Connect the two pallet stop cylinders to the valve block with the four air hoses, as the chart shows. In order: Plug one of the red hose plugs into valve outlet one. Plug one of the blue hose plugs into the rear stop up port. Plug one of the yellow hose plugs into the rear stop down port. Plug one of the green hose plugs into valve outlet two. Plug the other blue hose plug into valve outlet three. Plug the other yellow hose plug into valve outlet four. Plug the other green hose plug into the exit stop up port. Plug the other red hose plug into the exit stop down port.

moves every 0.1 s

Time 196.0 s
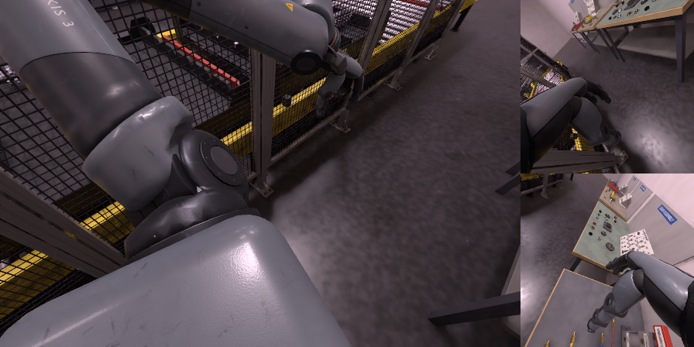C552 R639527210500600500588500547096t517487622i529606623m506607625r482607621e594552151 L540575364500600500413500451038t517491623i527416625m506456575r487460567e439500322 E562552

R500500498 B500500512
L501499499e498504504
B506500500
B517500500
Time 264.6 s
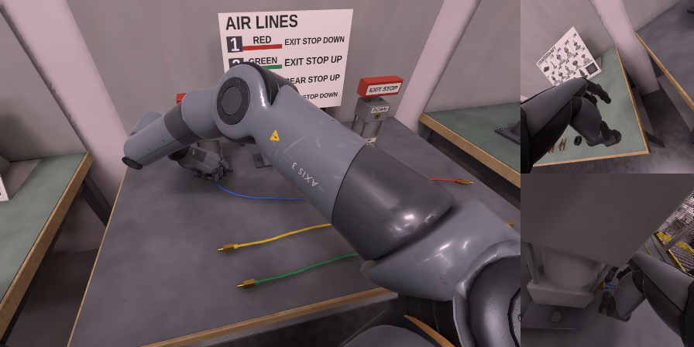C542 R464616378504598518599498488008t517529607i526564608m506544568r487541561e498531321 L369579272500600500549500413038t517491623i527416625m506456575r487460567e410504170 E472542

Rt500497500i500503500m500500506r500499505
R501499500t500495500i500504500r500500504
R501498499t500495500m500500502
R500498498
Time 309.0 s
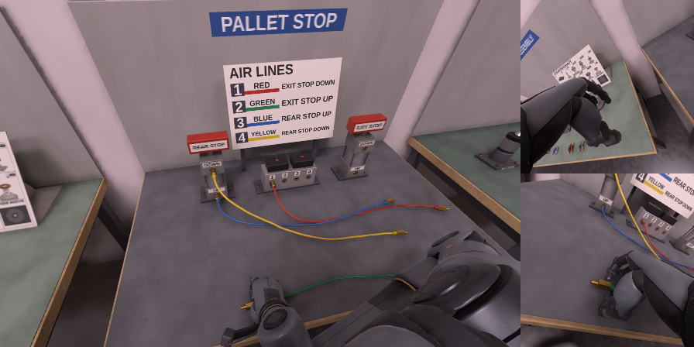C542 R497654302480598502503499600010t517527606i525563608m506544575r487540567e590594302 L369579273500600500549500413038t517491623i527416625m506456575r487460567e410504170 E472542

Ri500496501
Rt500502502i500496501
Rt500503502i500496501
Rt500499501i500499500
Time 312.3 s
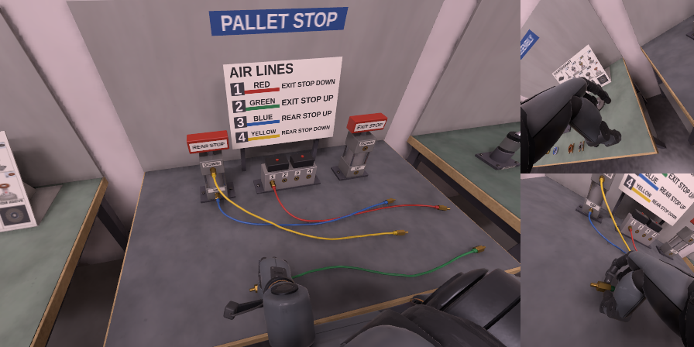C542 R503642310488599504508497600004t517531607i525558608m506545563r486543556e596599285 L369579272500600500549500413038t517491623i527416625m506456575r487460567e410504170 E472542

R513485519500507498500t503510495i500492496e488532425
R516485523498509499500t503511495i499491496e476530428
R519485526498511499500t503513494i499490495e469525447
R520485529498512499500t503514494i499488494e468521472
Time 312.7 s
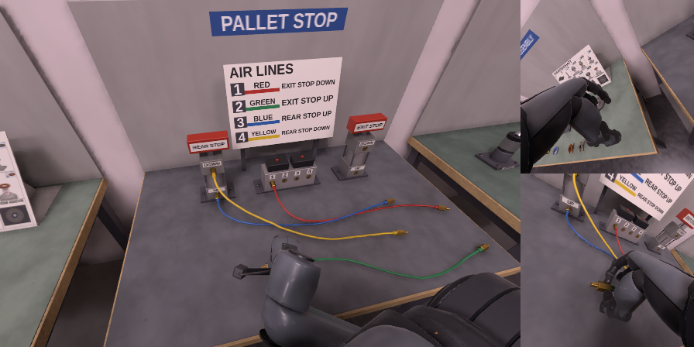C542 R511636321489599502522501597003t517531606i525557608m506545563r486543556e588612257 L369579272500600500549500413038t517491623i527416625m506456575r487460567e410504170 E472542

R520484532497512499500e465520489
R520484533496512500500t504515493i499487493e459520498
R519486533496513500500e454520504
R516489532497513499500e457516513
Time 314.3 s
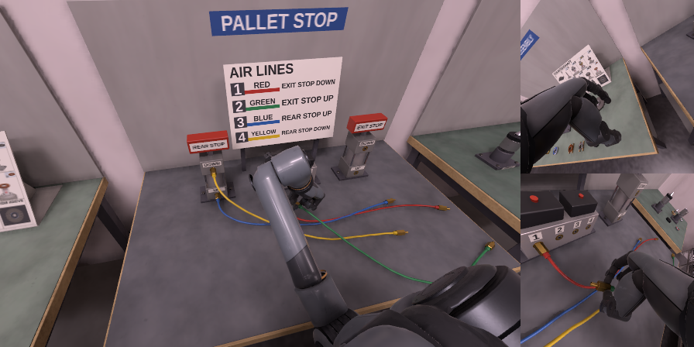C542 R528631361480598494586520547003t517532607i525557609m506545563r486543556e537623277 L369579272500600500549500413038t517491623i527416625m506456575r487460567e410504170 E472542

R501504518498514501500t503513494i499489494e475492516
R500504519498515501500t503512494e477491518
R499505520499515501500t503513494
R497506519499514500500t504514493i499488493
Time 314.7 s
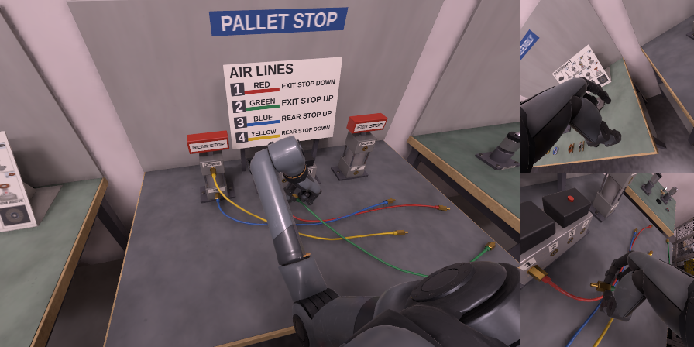C542 R527633370477597496594523526002t516532607i525557609m506545563r486543556e528619285 L369579272500600500549500413038t517491623i527416625m506456575r487460567e410504170 E472542

R496506519500513500500t504515492i499486492
R496507518500513501500
R496508517500512501500
R496508515500511501500e498493515
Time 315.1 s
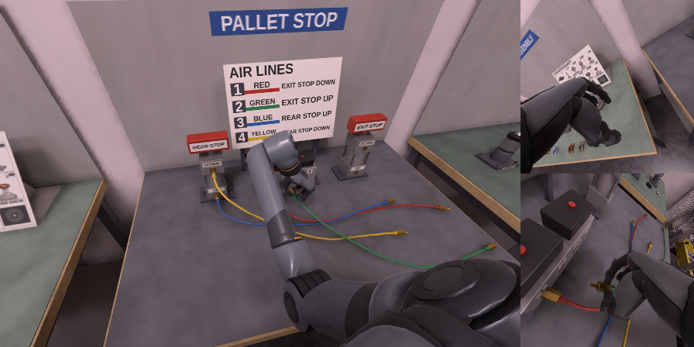C542 R525637378476597499597524507002t516532606i525557609m506545563r486543556e524615293 L369579272500600500549500413038t517491623i527416625m506456575r487460567e410504170 E472542

R496508514500510501500
R497507513500509500500
R498507512500508500500
R499507510500506501500t505513494i499488493
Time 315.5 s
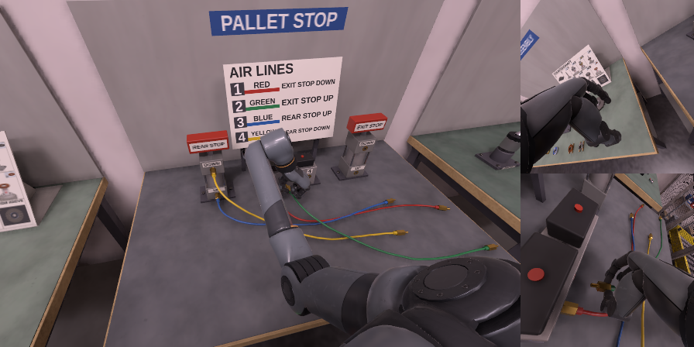C542 R524640383475597502597525494002t516533606i525557609m506545563r486543556e522611299 L369579272500600500549500413038t517491623i527416625m506456575r487460567e410504170 E472542

R498506509500505501500t504509496i499492496
R499505507500505500500t504507497i500494497
R499504506501504500500
R500503504501503500500t503507497
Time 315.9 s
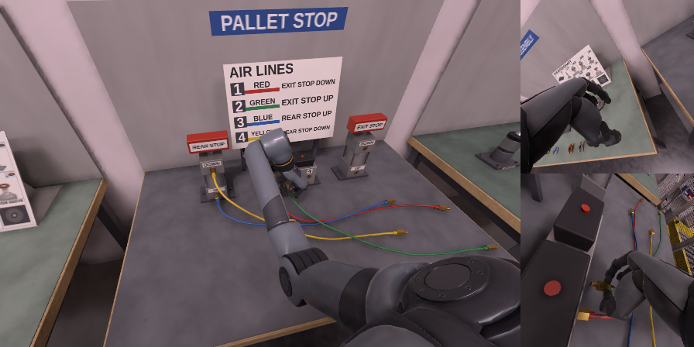C542 R523642386475597504596526488003t517532607i525558609m506545563r486543556e522609302 L369579272500600500549500413038t517491623i527416625m506456575r487460567e410504170 E472542

R500502502
hold
hold
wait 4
R499499501
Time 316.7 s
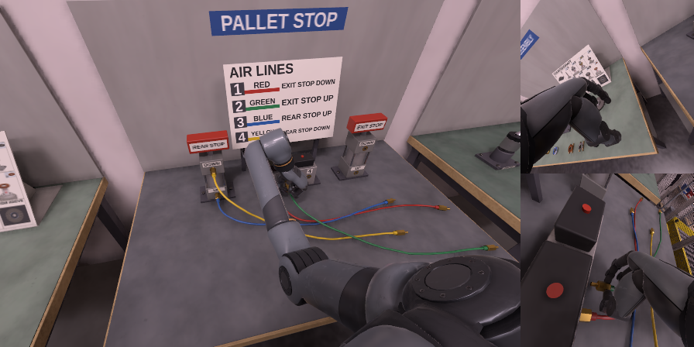C542 R523643387475597504596526487003t517532607i525558609m506545563r486543556e521609302 L369579272500600500549500413038t517491623i527416625m506456575r487460567e410504170 E472542

R499498503
R499498504
R499499503
R499500504
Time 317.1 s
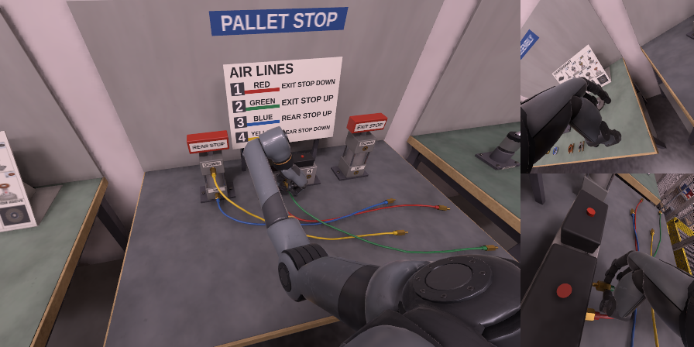C542 R522642388475597504596525487003t517532607i525558609m506545563r486543556e521608303 L369579272500600500549500413038t517491623i527416625m506456575r487460567e410504170 E472542

R499500505
R499499505
R500499504
R500500503
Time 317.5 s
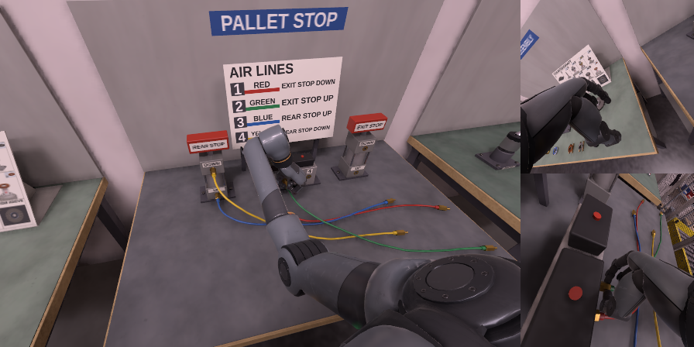C542 R522642390475597504596525487003t517532607i525558609m506545563r486543556e521606305 L369579272500600500549500413038t517491623i527416625m506456575r487460567e410504170 E472542

hold
R499500502
R499500503
R499499503
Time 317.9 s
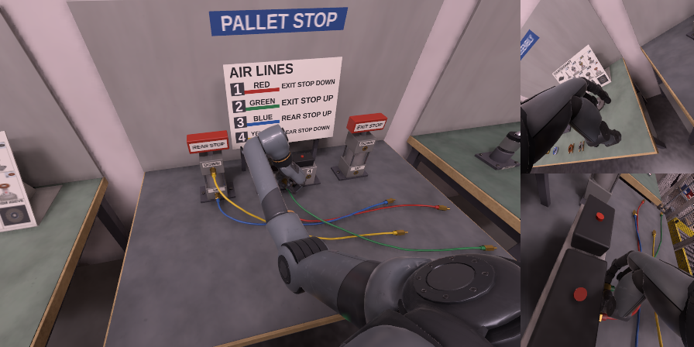C542 R522642391475597504596525487003t517532607i525558609m506545563r486543556e521606306 L369579272500600500549500413038t517491623i527416625m506456575r487460567e410504170 E472542

R499499503i499492496
Rt503509496i499491495
Rt503511495i499489494
Rt504512494i499488493
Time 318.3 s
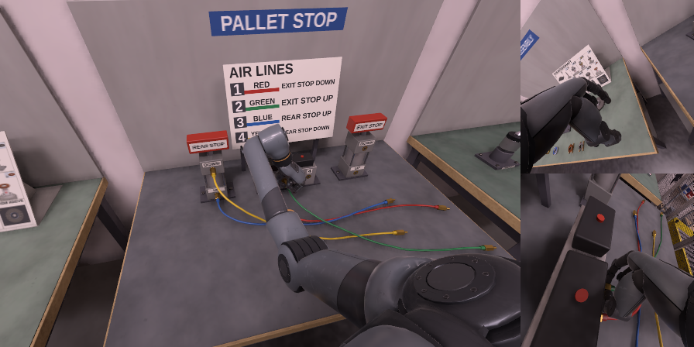C542 R522642392475597504596526487002t517532606i525558609m506545563r486543556e521605307 L369579272500600500549500413038t517491623i527416625m506456575r487460567e410504170 E472542

Rt504514494i499487493
Rt505515493i499486492
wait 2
R499500502500499500500i499484491
R499500504501498500500t505515493
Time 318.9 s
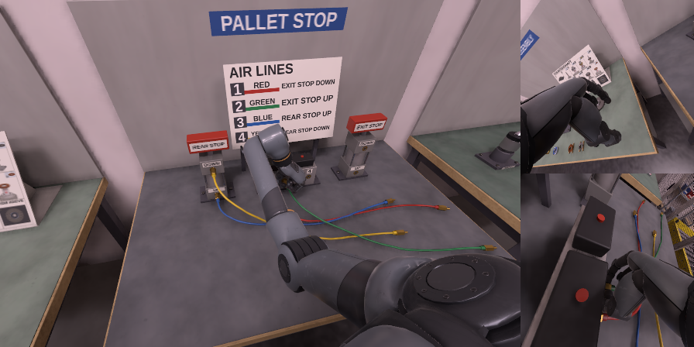C542 R522642392475597504596526487001t517533606i525558609m506545563r486543556e521605307 L369579272500600500549500413038t517491623i527416625m506456575r487460567e410504170 E472542

R498500505501498501500
R497499505501498501500t505515492
R498499504501497500500
R498499505501497500500
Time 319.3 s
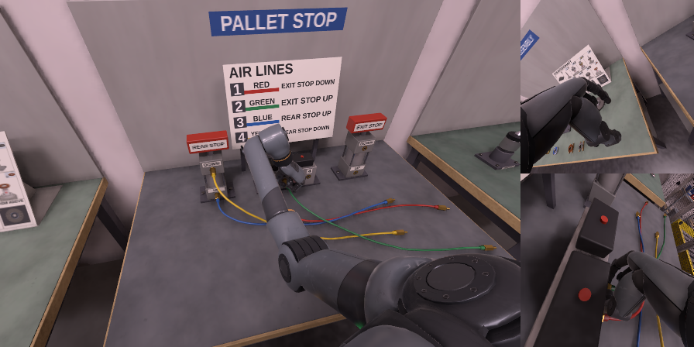C542 R522642393474596505596526491001t517533606i525558609m506545563r486543556e521606307 L369579273500600500549500413038t517491623i527416625m506456575r487460567e410504170 E472542

R498499506501498500500
R498499507501498500500
R497500507501498500500
R497500508
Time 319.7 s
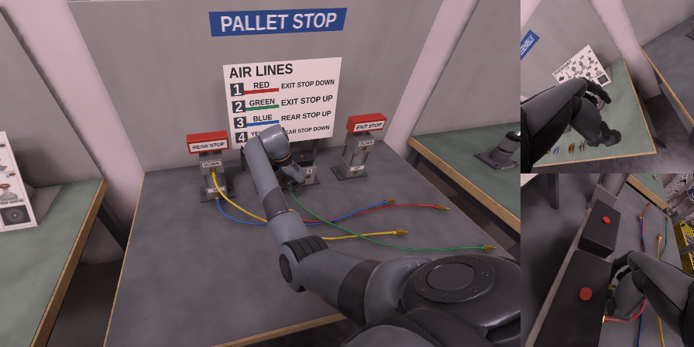C542 R522642394474596505596527493001t515534606i525558610m506545563r486543556e522606308 L369579273500600500549500413038t517491623i527416625m506456575r487460567e410504171 E472542

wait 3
Rt507514493i499483489
hold
hold
R496499506
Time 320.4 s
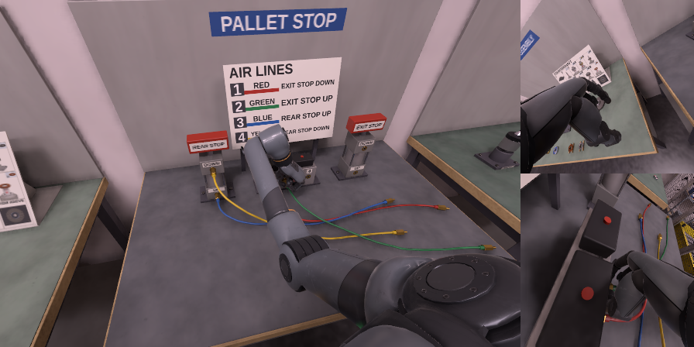C542 R522643394474596505596527493000t515534605i525558610m506545563r486543556e522606308 L369579273500600500549500413038t517491623i527416625m506456575r487460567e410504171 E472542

R495498506501498500500
hold
R495498506501498500500
R495497506501498500500
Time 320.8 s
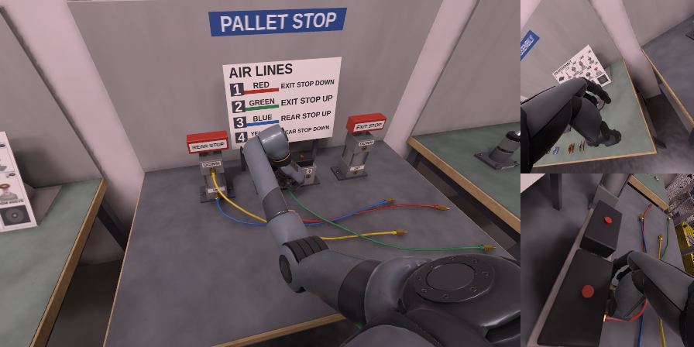C542 R521642394473596505596527494001t515534606i525558610m506545563r486543556e521606307 L369579273500600500549500413038t517491623i527416625m506456575r487460567e410504170 E472542

R495497507
R495498507501498500500
Rt505513494
hold
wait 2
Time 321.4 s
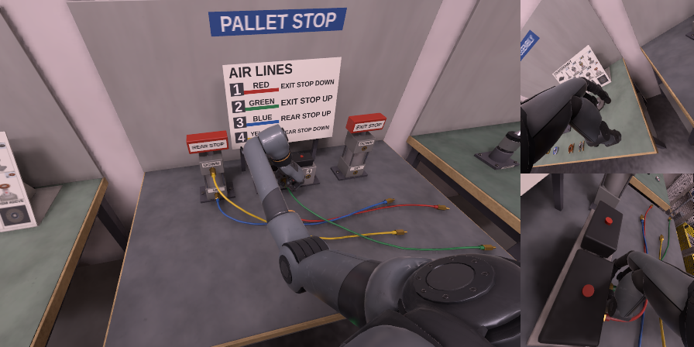C542 R521642394473596505596527495000t515534605i525558610m506545563r486543556e521606307 L369579273500600500549500413038t517491623i527416625m506456575r487460567e410504170 E472542

R496498505
R497499503t505513495i499484490
R497500502
R498501502t504509497i499488493
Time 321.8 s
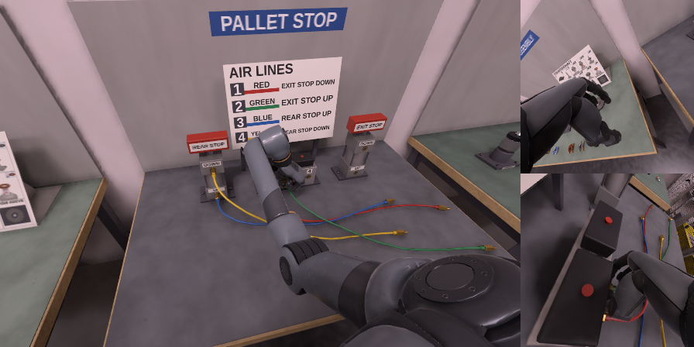C542 R521642394473596506596527496001t515534606i525558610m506545563r486543556e522606306 L369579272500600500549500413038t517491623i527416625m506456575r487460567e410504170 E472542

Rt501503499i499495498
Rt500500499i500501500
Rt500499499
Rt500498499i500501499
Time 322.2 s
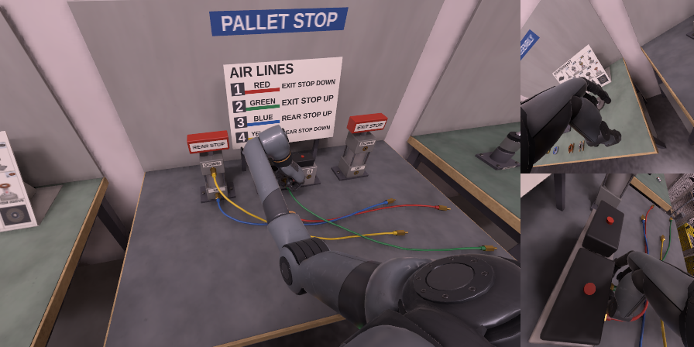C542 R521643394473596506596527496003t514533605i525560610m506545563r486543556e522606306 L369579272500600500549500413038t517491623i527416625m506456575r487460567e410504170 E472542

Rt500497500i500501499
R500500499t501494501i501506499m500500502r500499502 L500500500e504492505
Rt502495502m500500506r500499505
Rt502497502i500505499r500499505
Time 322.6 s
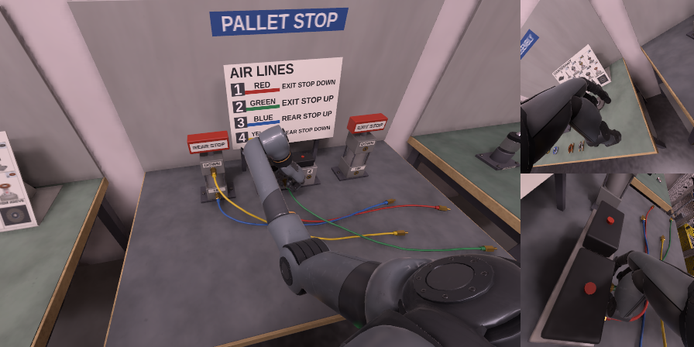C542 R521643394473596506596527497011t515528606i526566609m506545566r487542559e522606306 L369579273500600500549500413038t517491623i527416625m506456575r487460567e411502171 E472542

Rt503498502i500501500m500500506r500499505
Ri500499500m500500505r500499505
R499500498499501500500t502499501m500499505r500499505 Le496508495
R500500495499502500500m500499504
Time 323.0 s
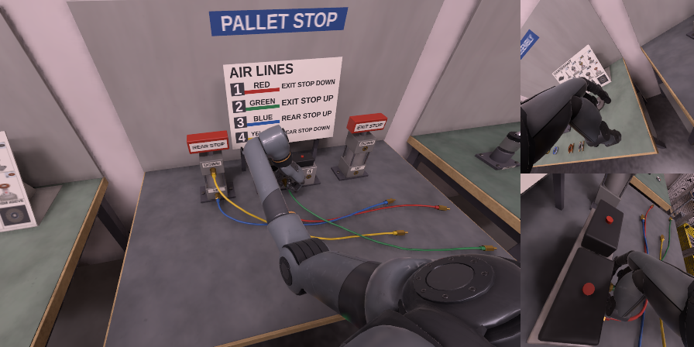C542 R521642393473596505596527495011t518527608i526566609m506544573r487541565e522606306 L369579272500600500549500413038t517491623i527416625m506456575r487460567e410504170 E472542

R500499493499502499500
R502500493499503499500
R502500494
R502500495499501500500
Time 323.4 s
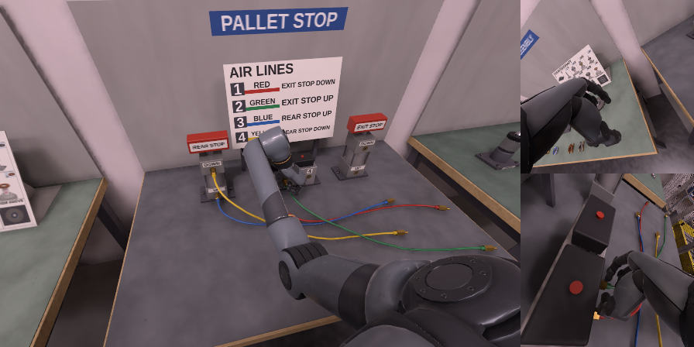C542 R522642390474596505596526492011t518527608i526565609m506544574r487541566e521607304 L369579272500600500549500413038t517491623i527416625m506456575r487460567e410504170 E472542

R501500497t499501500
hold
hold
Rt500502500i500497500
Rt500504500i500495500
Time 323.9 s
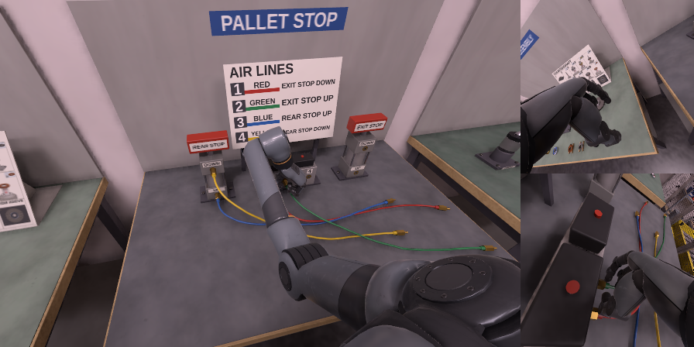C542 R522642390474596505596526492009t517528608i526564609m506544574r487541566e521608304 L369579272500600500549500413038t517491623i527416625m506456575r487460567e410504170 E472542

Ri500495500
Ri500495500
Rt500502500i500495500
Ri500495500
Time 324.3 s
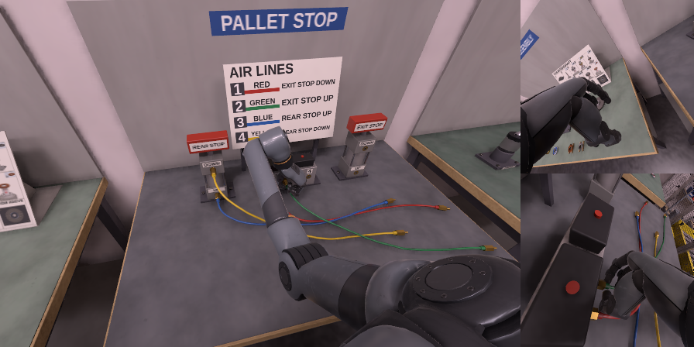C542 R522642390474596505596526492003t517532608i525558610m506544574r487541566e521608304 L369579272500600500549500413038t517491623i527416625m506456575r487460567e410504170 E472542

Rt500503499i500500499
Rt500504499i500501499
Rt500504499
Rt500501499i500497499
Rt501506497i499491496m500500498r500500498
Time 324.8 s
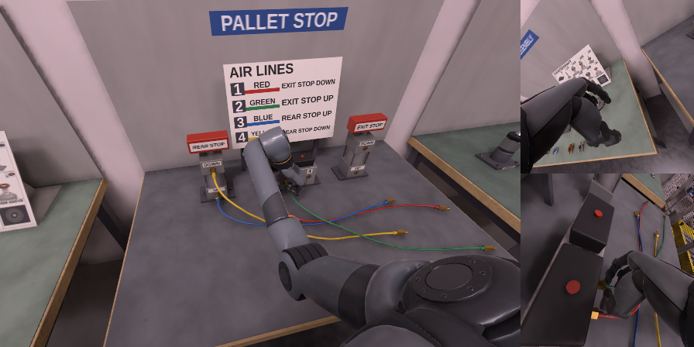C542 R522642390474596505596526492000t517535608i525559609m506544574r487541566e521608304 L369579272500600500549500413038t517491623i527416625m506456575r487460567e410504170 E472542

Rt502511494i499486493m500500497r500500497
Rt502513493i499486492
R499499501t502514493i499487492m500500497r500500497
R499499502i499487492m500500497r500500497
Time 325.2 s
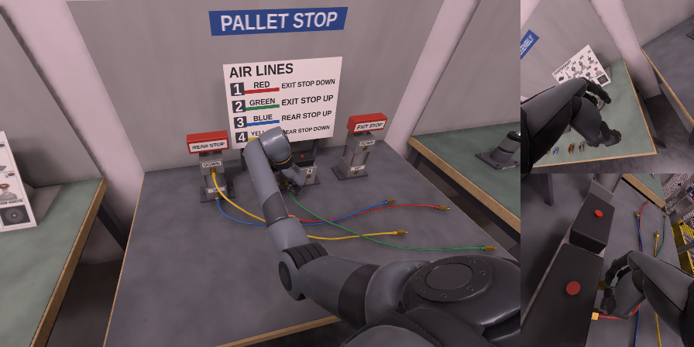C542 R522643390474596504596526491000t517536607i525556608m506544571r487541563e521607304 L369579272500600500549500413038t517491623i527416625m506456575r487460567e410504170 E472542

R499499503m500500497
R499499504m500500497r500500497
R498499504
R498499505i499486492m500500497r500501497
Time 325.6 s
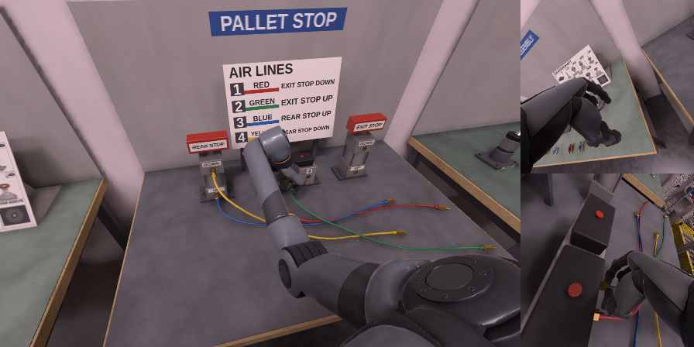C542 R522643391474596504596526491000t516536606i525556608m506544568r487541560e521607305 L369579273500600500549500413038t517491623i527416625m506456575r487460567e410504170 E472542

R497499506
R497498505m500500497r500501498
R496498506
hold
